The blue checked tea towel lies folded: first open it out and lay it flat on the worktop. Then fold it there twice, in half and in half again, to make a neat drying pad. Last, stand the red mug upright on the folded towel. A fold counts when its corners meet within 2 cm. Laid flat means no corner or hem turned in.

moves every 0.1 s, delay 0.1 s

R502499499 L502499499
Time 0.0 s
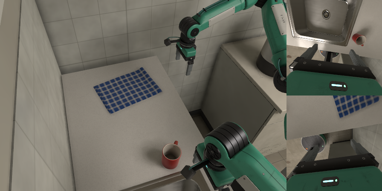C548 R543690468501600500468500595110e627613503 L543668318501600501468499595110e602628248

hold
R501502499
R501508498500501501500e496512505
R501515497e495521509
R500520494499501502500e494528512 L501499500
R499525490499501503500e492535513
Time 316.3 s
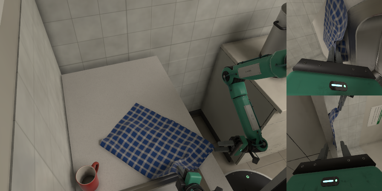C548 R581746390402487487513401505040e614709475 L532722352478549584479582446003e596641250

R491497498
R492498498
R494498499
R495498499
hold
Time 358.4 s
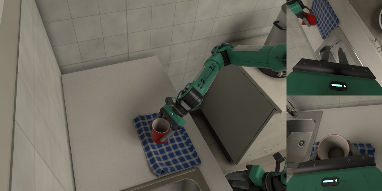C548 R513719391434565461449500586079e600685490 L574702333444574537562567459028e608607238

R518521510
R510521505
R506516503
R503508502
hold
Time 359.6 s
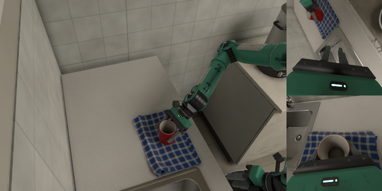C548 R518729395434565461449500586079e606686492 L574702333444574537562567459028e607607238

R502502499
R502502499
R502502500
R502502500
R502502500
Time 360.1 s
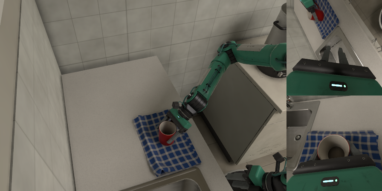C548 R518731395434565461449500586079e607687492 L574702333444574537562567459028e607607238

R502501499
R502502499
R501498500
hold
hold
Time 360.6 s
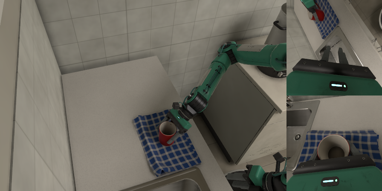C548 R518731395434565461449500586079e607687492 L574702333444574537562567459028e607607238

hold
R502498499
hold
R501499499500500500531
hold
hold
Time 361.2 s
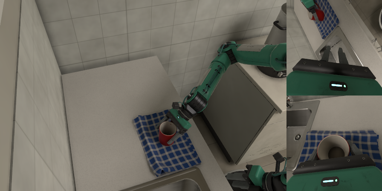C548 R518731394434565461449500586107e607687492 L574702333444574537562567459028e607607238

hold
R505497501
R511491505
R518484509
R524477514
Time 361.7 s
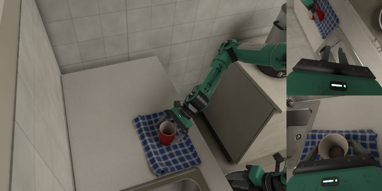C548 R522728397434565461449500586110e608683495 L574702333444574537562567459028e607607238

R528473517
R529471517
R525474516
R516479516
R508483517
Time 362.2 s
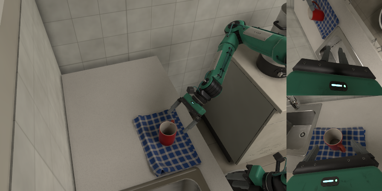C548 R534715405434565461449500586110e612660507 L574702333444574537562567459028e608607238

R505484518e488433509
R503484518e474412499
R498483519e471406490
R492483523e485424489
R490483526
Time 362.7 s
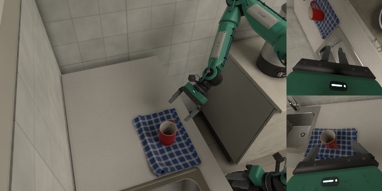C548 R532707415434564461448500586110e603619506 L574702333444574537562567459028e608607238

R488480533
R485476541
R483472546
R482472546
R484476539
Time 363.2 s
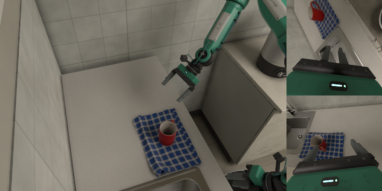C548 R525696434434564461449500586110e611602504 L574702333444574537562567459028e607607238

R488482529
R493489517
hold
hold
R502499499
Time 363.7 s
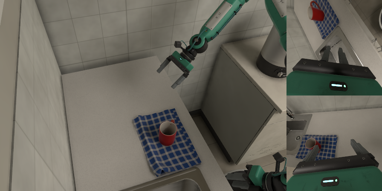C548 R520690445434564461449500586110e617595504 L574702333444574537562567459028e608607238

hold
hold
hold
hold
hold
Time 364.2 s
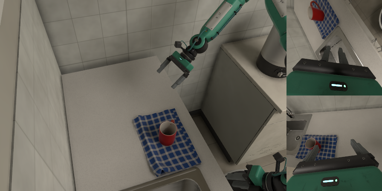C548 R520690445434564461449500586110e617595504 L574702333444574537562567459028e608607238

hold
hold
hold
hold
hold
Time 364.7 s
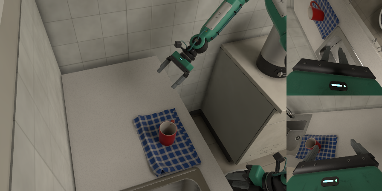C548 R520690445434564461449500586110e617595504 L574702333444574537562567459028e608607238

done
